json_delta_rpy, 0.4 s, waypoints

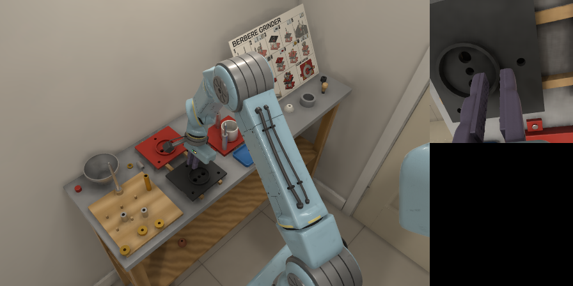R 565 -84 860, 0 26 -97, 100 1 0, 13. Base. Camera 19 331 1705, 49 -46 -74, -69 -73 0

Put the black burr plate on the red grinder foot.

{"arm": {"position": {"x": -3.1, "y": 0.1, "z": -23.3}}}
